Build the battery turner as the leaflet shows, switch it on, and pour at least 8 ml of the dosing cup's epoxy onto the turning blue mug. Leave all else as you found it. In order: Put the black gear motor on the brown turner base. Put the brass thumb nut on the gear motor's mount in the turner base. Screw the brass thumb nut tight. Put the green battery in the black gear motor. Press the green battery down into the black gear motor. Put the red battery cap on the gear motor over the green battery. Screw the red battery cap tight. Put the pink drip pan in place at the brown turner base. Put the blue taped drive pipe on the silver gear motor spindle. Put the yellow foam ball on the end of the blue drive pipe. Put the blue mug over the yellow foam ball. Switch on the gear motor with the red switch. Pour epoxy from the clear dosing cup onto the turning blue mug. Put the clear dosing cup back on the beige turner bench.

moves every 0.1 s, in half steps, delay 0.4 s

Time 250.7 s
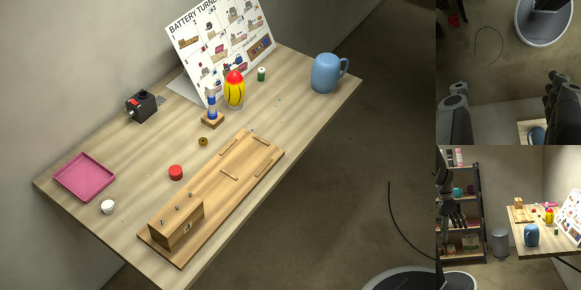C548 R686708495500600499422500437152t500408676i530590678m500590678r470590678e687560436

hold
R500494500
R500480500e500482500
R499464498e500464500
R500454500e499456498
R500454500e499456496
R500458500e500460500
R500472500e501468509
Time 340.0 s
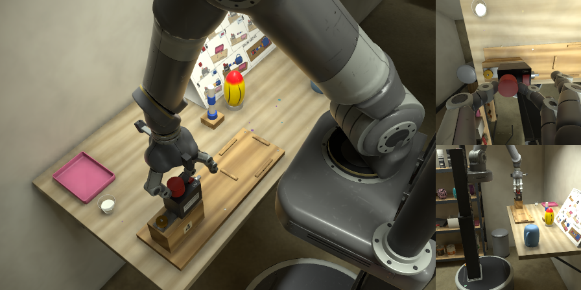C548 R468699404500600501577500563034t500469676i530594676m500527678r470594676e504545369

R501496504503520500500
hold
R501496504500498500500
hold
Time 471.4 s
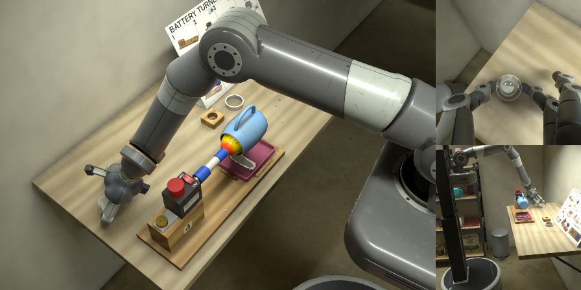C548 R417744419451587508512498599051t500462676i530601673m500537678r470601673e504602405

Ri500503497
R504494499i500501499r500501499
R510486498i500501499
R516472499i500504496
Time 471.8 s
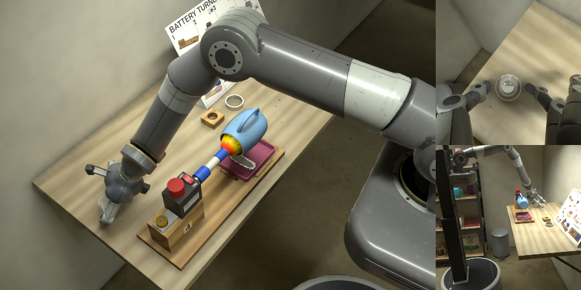C548 R417744420451587507512499599067t500454676i530622659m500544678r470623658e505602406

R520458498i500504497
R525446497
R527440496t500499500i500502498
R522432497t500491500m500509500
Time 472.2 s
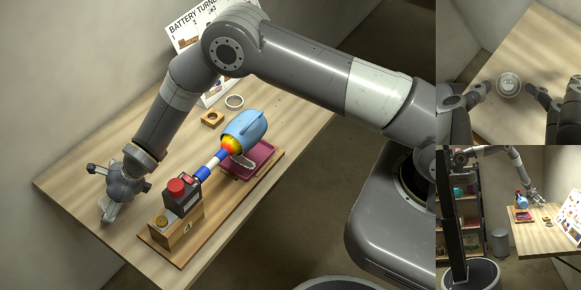C548 R418742419451587507512499599068t500453676i530622659m500544678r470624657e505601407

R515424497t500485500m500515500
R509422499
R504422499
R501434502
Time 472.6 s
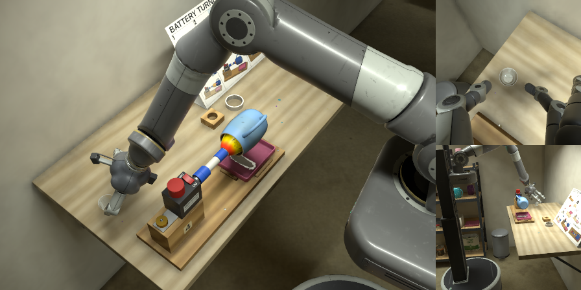C548 R424730419450586507512499599068t500453676i530625657m500545678r470625657e509589407

R501454502
R500476500
hold
hold
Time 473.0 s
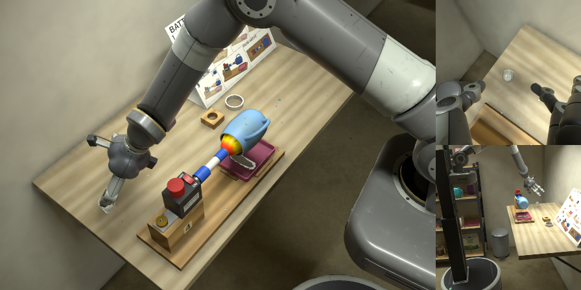C548 R426713418450586507513499599096t500440676i530625657m500559678r470625657e515575404

hold
hold
hold
hold
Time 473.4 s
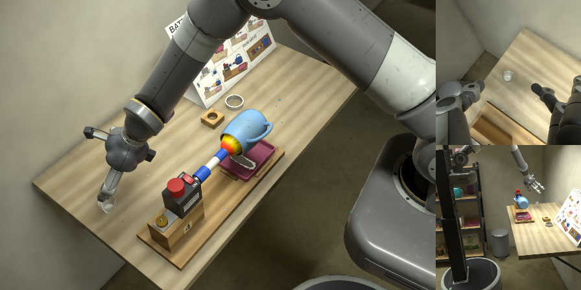C548 R426709418451587507512499599097t500439676i530625657m500559678r470625657e518570403

hold
hold
hold
hold
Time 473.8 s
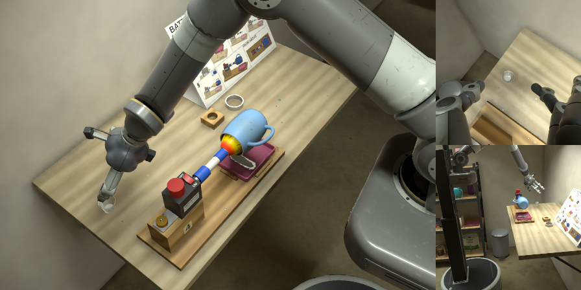C548 R426709418451587507512499599097t500439676i530625657m500559678r470625657e518570403

hold
hold
hold
hold
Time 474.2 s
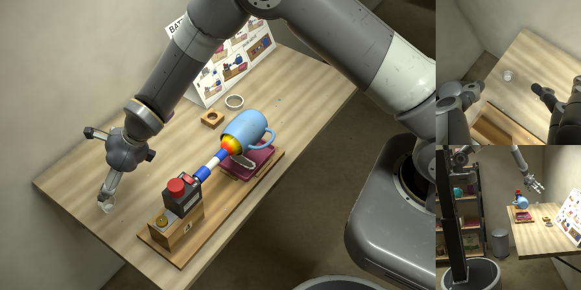C548 R426709418451587507512499599097t500439676i530625657m500559678r470625657e518570403

hold
hold
hold
hold
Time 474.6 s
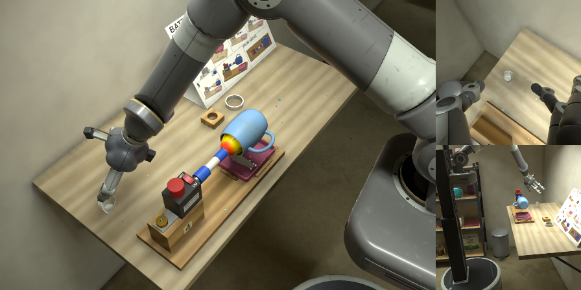C548 R426709418451587507512499599097t500439676i530625657m500559678r470625657e518570403

hold
hold
hold
hold
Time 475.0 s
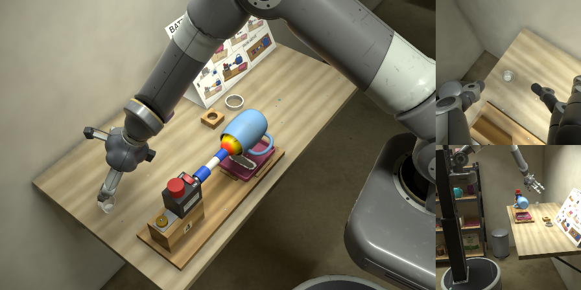C548 R426709418451587507512499599097t500439676i530625657m500559678r470625657e518570403

hold
hold
hold
hold
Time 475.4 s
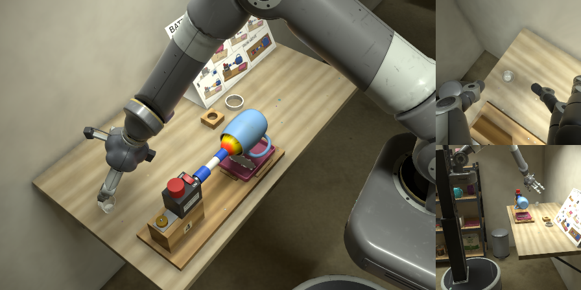C548 R426709418451587507512499599097t500439676i530625657m500559678r470625657e518570403

hold
hold
hold
hold
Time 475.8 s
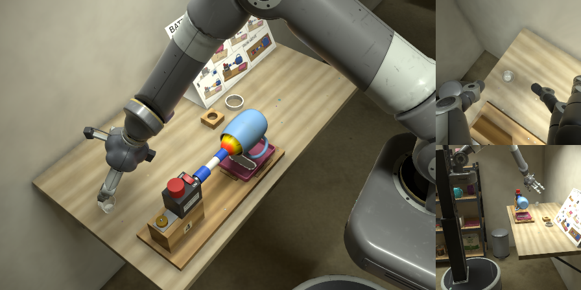C548 R426709418451587507512499599097t500439676i530625657m500559678r470625657e518570403

hold
hold
hold
hold
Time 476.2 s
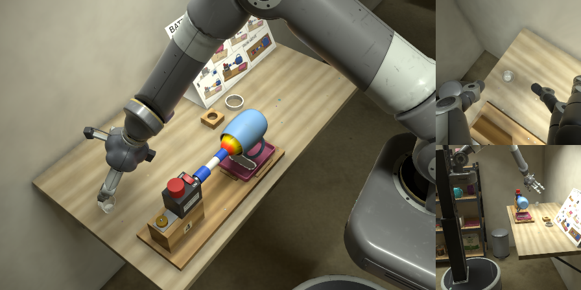C548 R426709418451587507512499599097t500439676i530625657m500559678r470625657e518570403

hold
hold
hold
hold
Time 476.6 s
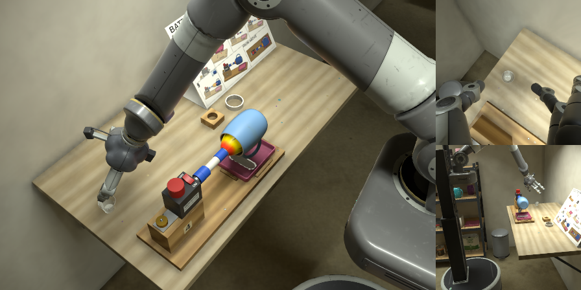C548 R426709418451587507512499599097t500439676i530625657m500559678r470625657e518570403

hold
hold
hold
hold
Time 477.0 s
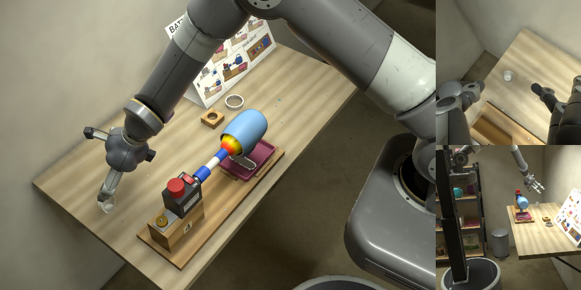C548 R426709418451587507512499599097t500439676i530625657m500559678r470625657e518570403

hold
hold
hold
hold
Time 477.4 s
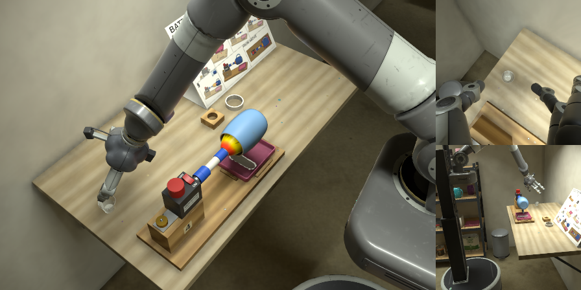C548 R426709418451587507512499599097t500439676i530625657m500559678r470625657e518570403

hold
hold
hold
hold
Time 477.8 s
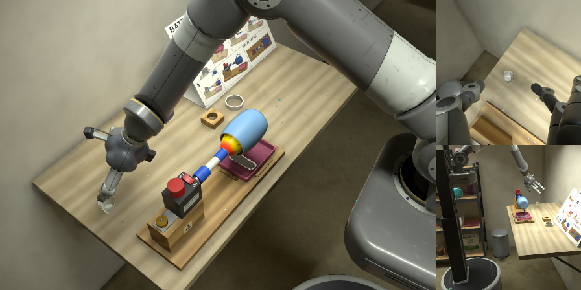C548 R426709418451587507512499599097t500439676i530625657m500559678r470625657e518570403

hold
hold
hold
hold
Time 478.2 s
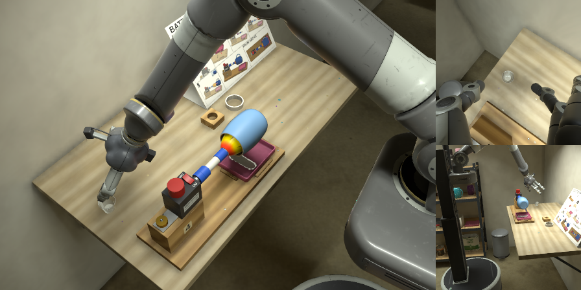C548 R426709418451587507512499599097t500439676i530625657m500559678r470625657e518570403

hold
hold
hold
hold
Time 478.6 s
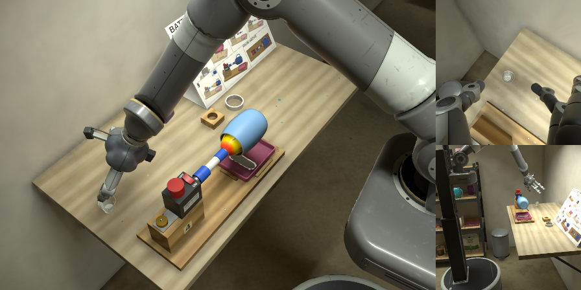C548 R426709418451587507512499599097t500439676i530625657m500559678r470625657e518570403

hold
hold
hold
hold
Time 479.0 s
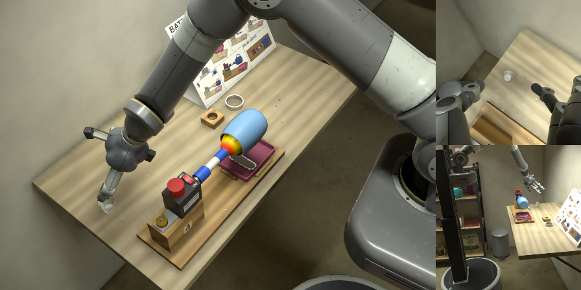C548 R426709418451587507512499599097t500439676i530625657m500559678r470625657e518570403

hold
hold
hold
hold
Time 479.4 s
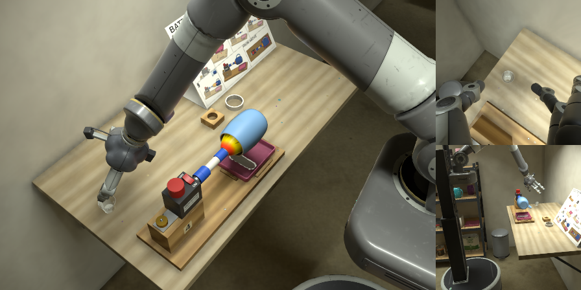C548 R426709418451587507512499599097t500439676i530625657m500559678r470625657e518570403

hold
hold
hold
hold
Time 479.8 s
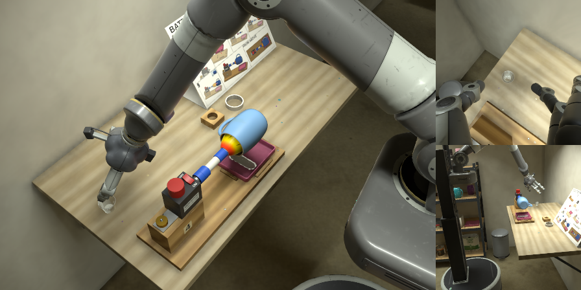C548 R426709418451587507512499599097t500439676i530625657m500559678r470625657e518570403

hold
hold
hold
hold
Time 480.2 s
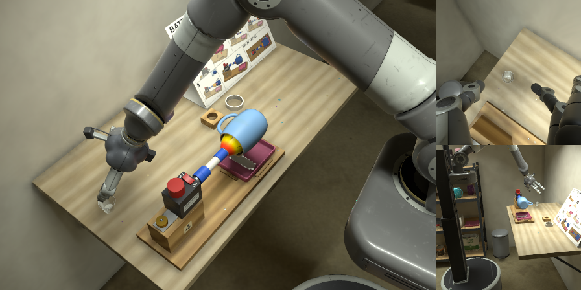C548 R426709418451587507512499599097t500439676i530625657m500559678r470625657e518570403

hold
hold
hold
hold
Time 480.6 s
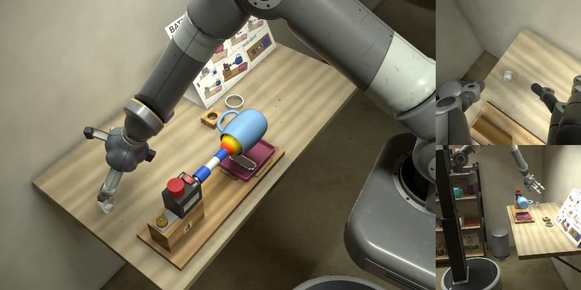C548 R426709418451587507512499599097t500439676i530625657m500559678r470625657e518570403

hold
hold
hold
hold
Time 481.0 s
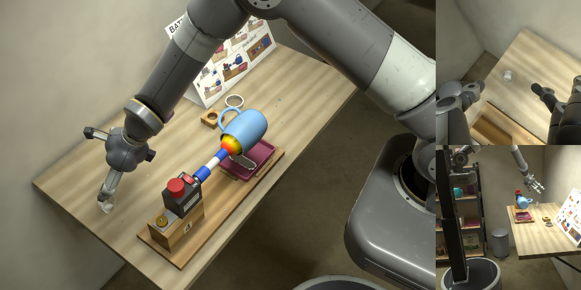C548 R426709418451587507512499599097t500439676i530625657m500559678r470625657e518570403

hold
hold
hold
hold
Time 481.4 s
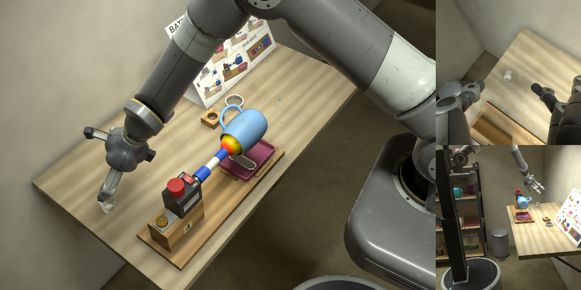C548 R426709418451587507512499599097t500439676i530625657m500559678r470625657e518570403

hold
hold
hold
hold
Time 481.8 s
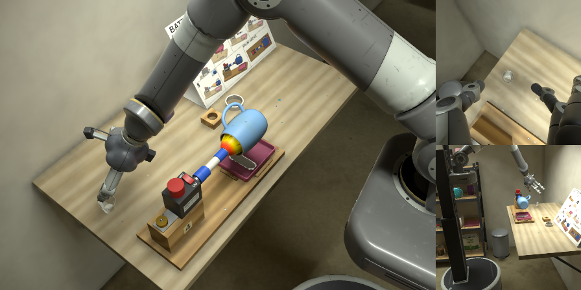C548 R426709418451587507512499599097t500439676i530625657m500559678r470625657e518570403

hold
hold
hold
hold
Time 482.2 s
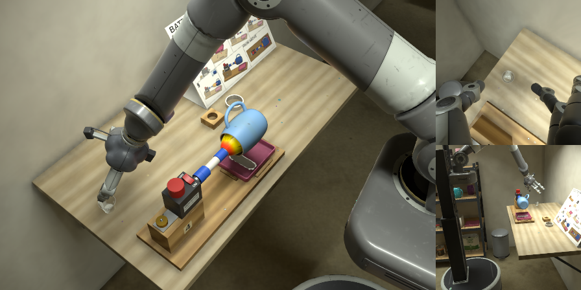C548 R426709418451587507512499599097t500439676i530625657m500559678r470625657e518570403

hold
hold
hold
hold
